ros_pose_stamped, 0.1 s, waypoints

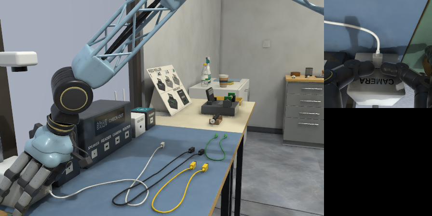R 978 66 46, 42 -12 -90, 29 96 1, 9, tips 0 -18 159, 30 94 177, 0 14 160, -30 94 176. Camera 603 678 382, 11 -97 -21, -99 -11 -1
pose: {position: {x: 0.9781, y: 0.0664, z: 0.0458}, orientation: {x: 0.143, y: 0.964, z: -0.030, w: 0.221}}
gripper: {position: 0.0087}
thumb: {thumb_x: 0.0000, thumb_y: -0.0181, thumb_z: 0.1585}
index: {index_x: 0.0303, index_y: 0.0941, index_z: 0.1769}
middle: {middle_x: 0.0000, middle_y: 0.0140, middle_z: 0.1604}
ring: {ring_x: -0.0303, ring_y: 0.0936, ring_z: 0.1764}

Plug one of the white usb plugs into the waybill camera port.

pose: {position: {x: 0.9801, y: 0.0666, z: 0.0478}, orientation: {x: 0.139, y: 0.964, z: -0.028, w: 0.224}}
gripper: {position: 0.0000}
thumb: {thumb_x: 0.0000, thumb_y: -0.0031, thumb_z: 0.1495}
index: {index_x: 0.0303, index_y: 0.0935, index_z: 0.1770}
middle: {middle_x: 0.0000, middle_y: -0.0100, middle_z: 0.1454}
ring: {ring_x: -0.0303, ring_y: 0.0937, ring_z: 0.1761}
